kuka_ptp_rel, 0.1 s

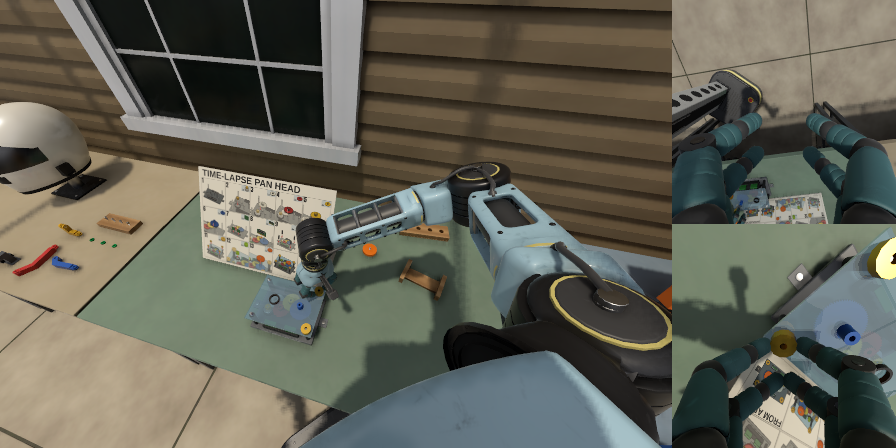R joints 73 46 -101 113 -117 72 160, 416 -146 88, 12 0 -99, -4 100 0, 20, tips 19 -18 131, 19 18 131, -19 6 127, -19 -8 127. L joints 95 120 -68 126 -76 113 44, 236 473 371, 0 0 -100, 82 57 0, 40, tips 19 28 131, 19 -28 131, -19 -28 131, -19 27 131. Torso joints 798. Base. Head -30 48. Camera 119 -38 676, 58 -34 -74, -50 -87 0

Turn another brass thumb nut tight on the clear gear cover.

R: PTP_REL {A1 0.76, A2 0.19, A3 -0.79, A4 0.02, A5 1.42, A6 -1.49, A7 -12.60}
R: GRIP(26.8)
R: SET_thumb({thumb_x 0.1, thumb_y -1.2, thumb_z 0.1})
R: SET_index({index_x 0.0, index_y 1.4, index_z 0.1})
R: SET_middle({middle_x 0.0, middle_y 1.3, middle_z 0.2})
R: SET_ring({ring_x 0.0, ring_y -1.3, ring_z 0.1})
L: PTP_REL {A1 0.04, A2 0.09, A3 0.04, A4 0.06, A5 0.04, A6 0.03, A7 -0.03}
L: GRIP(40.4)
